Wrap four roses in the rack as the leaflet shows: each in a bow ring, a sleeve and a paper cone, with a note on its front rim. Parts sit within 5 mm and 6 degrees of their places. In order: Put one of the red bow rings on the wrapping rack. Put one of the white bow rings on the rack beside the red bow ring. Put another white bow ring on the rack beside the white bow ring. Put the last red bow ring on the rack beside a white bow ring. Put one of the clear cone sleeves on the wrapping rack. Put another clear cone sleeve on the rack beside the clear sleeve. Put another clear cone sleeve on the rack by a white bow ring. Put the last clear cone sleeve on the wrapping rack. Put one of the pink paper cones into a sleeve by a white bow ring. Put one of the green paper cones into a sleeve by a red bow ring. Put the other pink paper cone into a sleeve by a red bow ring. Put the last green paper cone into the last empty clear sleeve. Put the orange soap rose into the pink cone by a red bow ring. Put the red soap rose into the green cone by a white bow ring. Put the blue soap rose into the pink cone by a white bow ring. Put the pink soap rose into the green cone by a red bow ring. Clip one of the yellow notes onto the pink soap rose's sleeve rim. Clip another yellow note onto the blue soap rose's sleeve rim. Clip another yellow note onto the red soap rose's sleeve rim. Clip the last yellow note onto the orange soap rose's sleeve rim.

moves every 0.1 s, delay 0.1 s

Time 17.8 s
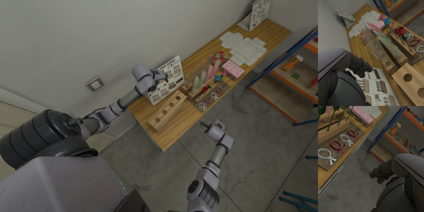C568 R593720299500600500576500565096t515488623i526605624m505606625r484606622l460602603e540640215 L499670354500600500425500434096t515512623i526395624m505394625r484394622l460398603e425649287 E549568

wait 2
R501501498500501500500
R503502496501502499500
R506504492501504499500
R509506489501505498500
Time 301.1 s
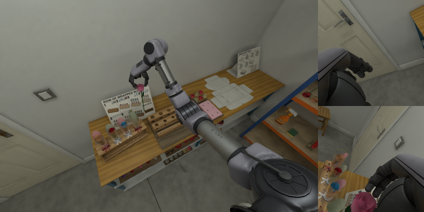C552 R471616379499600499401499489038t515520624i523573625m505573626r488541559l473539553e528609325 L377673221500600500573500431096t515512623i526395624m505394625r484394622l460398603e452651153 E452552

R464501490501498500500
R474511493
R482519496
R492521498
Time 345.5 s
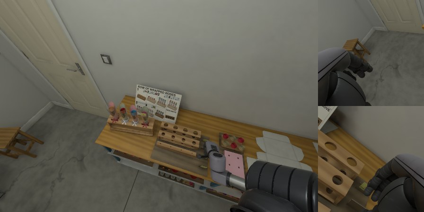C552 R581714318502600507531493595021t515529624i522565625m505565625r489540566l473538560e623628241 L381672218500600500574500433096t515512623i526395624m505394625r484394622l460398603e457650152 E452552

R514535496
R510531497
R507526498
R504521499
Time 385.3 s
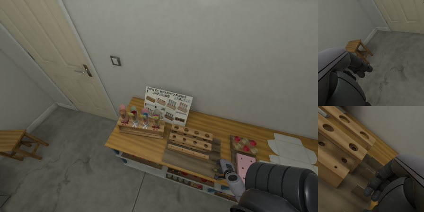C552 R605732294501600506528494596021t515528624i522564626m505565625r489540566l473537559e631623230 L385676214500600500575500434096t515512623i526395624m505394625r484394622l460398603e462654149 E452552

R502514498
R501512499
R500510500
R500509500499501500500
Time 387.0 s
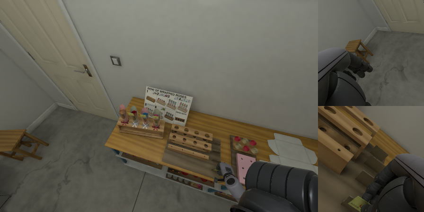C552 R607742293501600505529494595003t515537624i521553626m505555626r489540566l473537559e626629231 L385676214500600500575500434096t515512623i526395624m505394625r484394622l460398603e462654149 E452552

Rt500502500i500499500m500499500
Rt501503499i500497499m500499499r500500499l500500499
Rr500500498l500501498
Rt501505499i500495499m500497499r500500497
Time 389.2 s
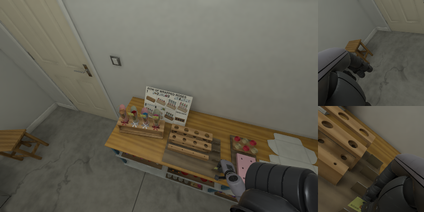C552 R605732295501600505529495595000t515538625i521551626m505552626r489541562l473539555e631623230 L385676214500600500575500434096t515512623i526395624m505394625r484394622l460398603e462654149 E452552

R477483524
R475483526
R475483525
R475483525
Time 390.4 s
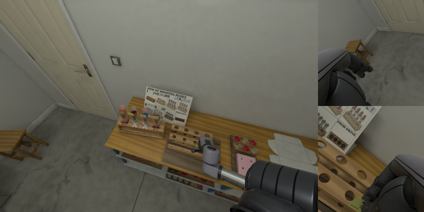C552 R571708325501600507527494596000t514538625i521551626m505552626r489541562l473539555e623636246 L385676214500600500575500434096t515512623i526395624m505394625r484394622l460398603e462654149 E452552

R461476516500499499500
R461476515
R460475515501499500500
R459475514
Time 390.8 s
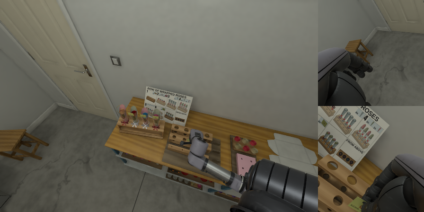C552 R554698332501600507526493596000t514538625i521551626m505552626r489541562l473539555e610647249 L385676214500600500575500434096t515512623i526395624m505394625r484394622l460398603e462654149 E452552

R459475514501499500500
R459474514500498500500
R460475514
R459475514501499500500
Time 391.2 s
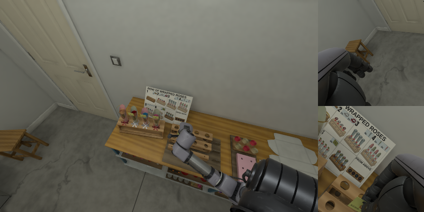C552 R536687338501600507524492597000t514539625i521551626m505552626r489541562l473539555e589656252 L385676214500600500575500434096t515512623i526395624m505394625r484394622l460398603e462654149 E452552

R459475513501499500500
R458476513
R457477514500499500500
R457481515500498500500
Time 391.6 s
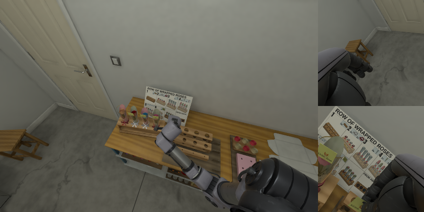C552 R518676344501600508523492597000t514539625i521551626m505552626r489541562l473539555e564660257 L385676214500600500575500434096t515512623i526395624m505394625r484394622l460398603e462654149 E452552

R457485515
R454490516501499500500
R452493517
R454496517
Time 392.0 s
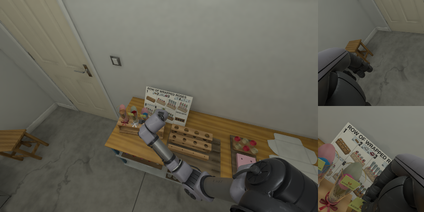C552 R499670350501600508521491597000t514539625i521551626m505552626r489541562l473539555e542657263 L385676214500600500575500434096t515512623i526395624m505394625r484394622l460398603e462654149 E452552

R455498516
R459499515501499501500
R462499514
R469498512
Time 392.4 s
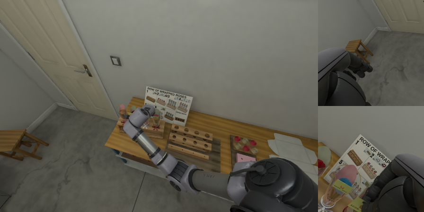C552 R480669357501600509520491598000t514539625i521551626m505552626r489541562l473539555e527651269 L385676214500600500575500434096t515512623i526395624m505394625r484394622l460398603e462654149 E452552

R475498509500499500500
R483499506
R489500505
R495500502
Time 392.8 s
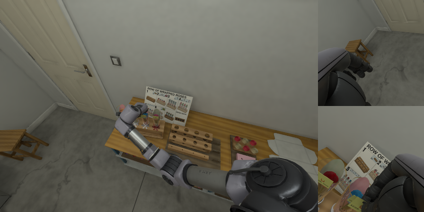C552 R470669360501600509519491598000t514539625i521551626m505552626r489541562l473539555e519645274 L385676214500600500575500434096t515512623i526395624m505394625r484394622l460398603e462654149 E452552

R498500501
hold
hold
hold
B508505500
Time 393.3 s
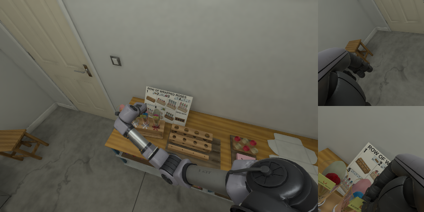C552 R469669361501600509519491598000t514539625i521551626m505552626r489541562l473539555e518644275 L385676214500600500575500434096t515512623i526395624m505394625r484394622l460398603e462654149 E452552

B521513500
B534521500
B541525500
B541525500
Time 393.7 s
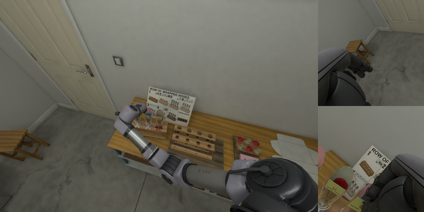C552 R461665364501600509520491598000t514539625i521551626m505552626r489541562l473539555e505640278 L375672219500600500574500433096t515512623i526395624m505394625r484394622l460398603e448650153 E452552

B532519500
B518511500
hold
hold
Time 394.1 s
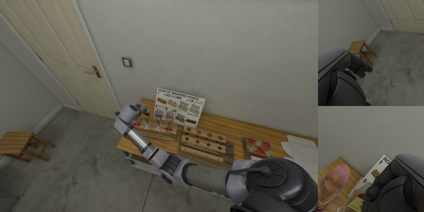C552 R465666362501600509521491597000t514539625i521551626m505552626r489541562l473539555e513642275 L378673217500600500574500432096t515512623i526395624m505394625r484394622l460398603e454651150 E452552

hold
hold
hold
hold
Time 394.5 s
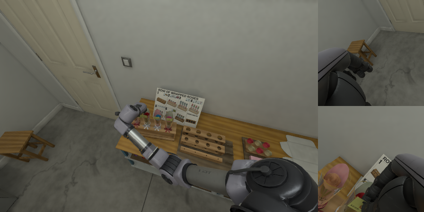C552 R463668360501600509520491598000t514539625i521551626m505552626r489541562l473539555e511643274 L378675214500600500575500433096t515512623i526395624m505394625r484394622l460398603e454653149 E452552

R497501501
R494501503
R491501505
R488502507
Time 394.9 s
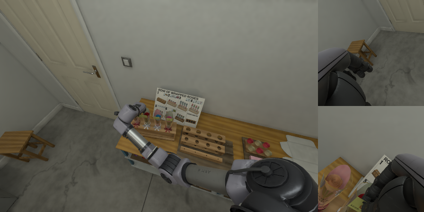C552 R461669361501600509520491598000t514539625i521551626m505552626r489541562l473539555e510643274 L378675214500600500575500433096t515512623i526395624m505394625r484394622l460398603e454653149 E452552

R484503509
R482504510
R481505511
R482505511
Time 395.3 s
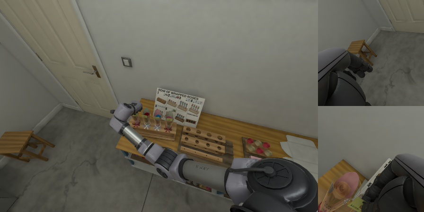C552 R457668367502600509521491597000t514539625i521551626m505552626r489541562l473539555e508636279 L379673217500600500574500433096t515512623i526395624m505394625r484394622l460398603e455651150 E452552

R485506509
R488507508
R492506506
R494504504
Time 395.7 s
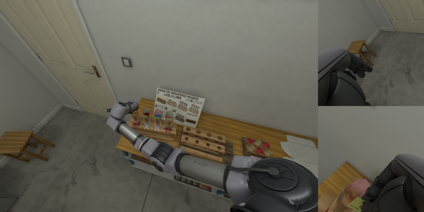C552 R451671370501600509521491597000t514539625i521551626m505552626r489541562l473539555e504630284 L379673217500600500574500433096t515512623i526395624m505394625r484394622l460398603e455651150 E452552

R497503502
hold
Rt502505499i500496499m500499500
hold
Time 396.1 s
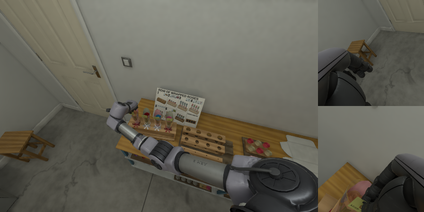C552 R450672371501600509521491597000t514539625i521551626m505552626r489541562l473539555e503628285 L379673217500600500574500433096t515512623i526395624m505394625r484394622l460398603e455651150 E452552

hold
R500500500501500500500
R500501499502500501500
R501502499502500501500
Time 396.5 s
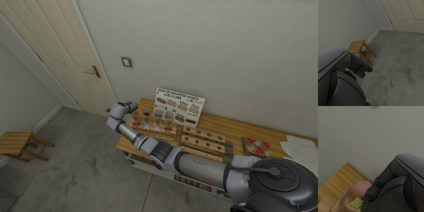C552 R450672371501599510521490597000t515538625i521550625m505552626r489541562l473539555e503629285 L379673217500600500574500433096t515512623i526395624m505394625r484394622l460398603e455651150 E452552

R501502499502500501500
R501501500502500500500
R500501499502500500500
R500502500502501501500
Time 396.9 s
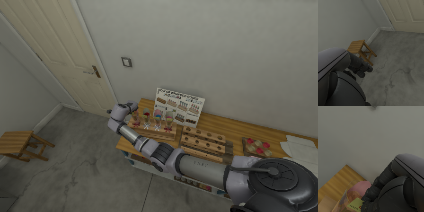C552 R451672371500599513521487597000t515538625i521550625m505552626r489541562l473539555e504630284 L379673217500600500574500433096t515512623i526395624m505394625r484394622l460398603e455651150 E452552

R501503501
R501503501501500500500
R501503501
R500503501
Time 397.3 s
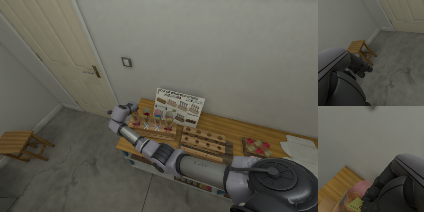C552 R451674371500599515522486597000t515538625i521550625m505552626r489541562l473539555e504631283 L379673217500600500574500433096t515512623i526395624m505394625r484394622l460398603e455651150 E452552

R500503502
R500503502t500506498i500498500m500498499
R500504501
R501500499
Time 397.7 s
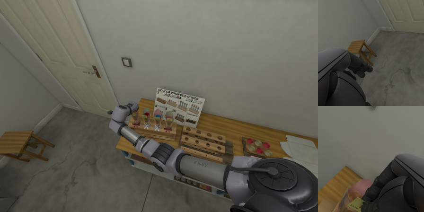C552 R451675372500599515522485597000t515538625i521550626m505552626r489541562l473539555e504631284 L379673217500600500574500433096t515512623i526395624m505394625r484394622l460398603e455651150 E452552

hold
hold
hold
hold
